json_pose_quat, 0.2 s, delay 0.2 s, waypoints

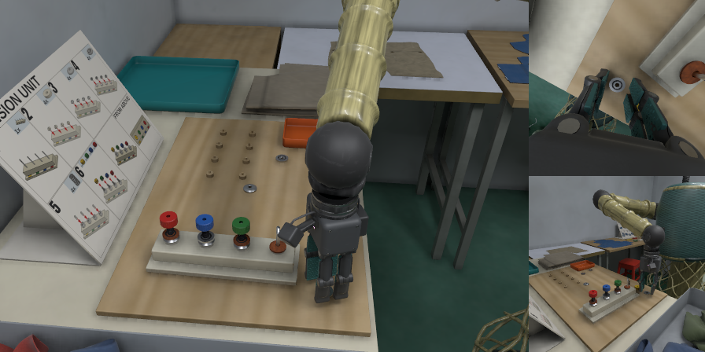R 527 317 844, 0 0 -100, 64 -77 0, 37. Base. Camera 374 843 1426, 36 -73 -58, -90 -44 0
{"arm": {"position": [0.527, 0.317, 0.844], "rotation": [0.000, -0.940, -0.340, 0.001], "gripper": 0.037}, "base": [0.000, 0.000, 0.000]}

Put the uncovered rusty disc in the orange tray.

{"arm": {"position": [0.544, 0.311, 0.902], "rotation": [0.000, -0.942, -0.335, -0.001], "gripper": 0.040}}
